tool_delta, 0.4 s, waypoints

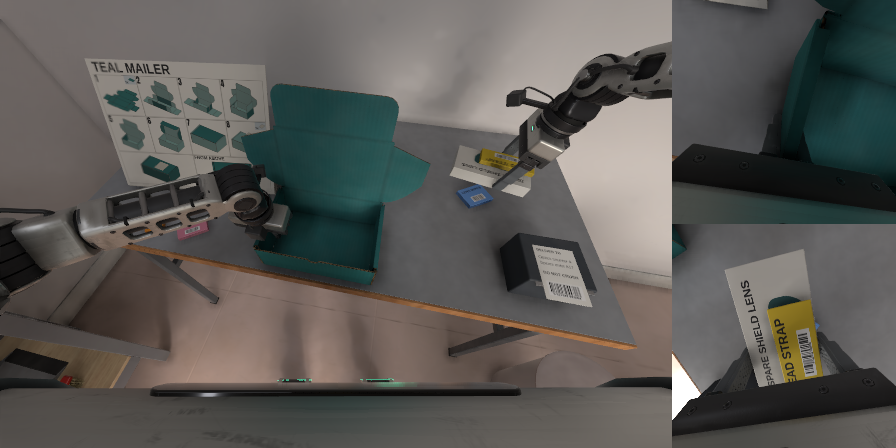R 373 393 408, -19 98 8, 40 0 92, 83. L -147 497 310, 3 98 21, 98 1 -20, 9. Base. Head 0 56. Camera 520, 0 83 56, 100 0 0

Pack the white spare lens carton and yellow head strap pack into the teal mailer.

R500500500500500500496 L512508503500501496498 B500500500
